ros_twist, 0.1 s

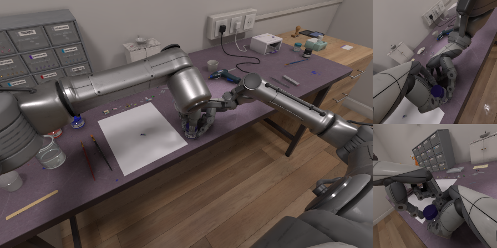R 507 -311 771, -32 76 -57, 92 39 0, 33, tips 14 25 134, 27 73 135, 8 75 136, -11 47 60. L 506 -306 795, 0 -1 -100, -89 46 -1, 17, tips 15 -28 134, 20 -73 135, 7 -48 68, -11 -47 60. Camera 125 -48 1228, 62 -39 -68, -53 -85 0

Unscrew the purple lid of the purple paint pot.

right_twist: {linear: {x: 0.000, y: 0.000, z: 0.000}, angular: {x: 0.00, y: 0.00, z: 0.00}}
right_gripper: {position: 0.018}
right_thumb: {thumb_x: 0.000, thumb_y: 0.000, thumb_z: 0.000}
right_index: {index_x: 0.000, index_y: 0.000, index_z: 0.000}
right_middle: {middle_x: 0.000, middle_y: 0.000, middle_z: 0.000}
right_ring: {ring_x: 0.000, ring_y: 0.000, ring_z: 0.000}
left_twist: {linear: {x: 0.001, y: 0.005, z: 0.008}, angular: {x: 0.00, y: -0.01, z: 0.11}}
left_gripper: {position: 0.002}
left_thumb: {thumb_x: 0.000, thumb_y: 0.000, thumb_z: 0.000}
left_index: {index_x: 0.000, index_y: 0.000, index_z: 0.000}
left_middle: {middle_x: 0.000, middle_y: 0.000, middle_z: 0.000}
left_ring: {ring_x: 0.000, ring_y: 0.000, ring_z: 0.000}
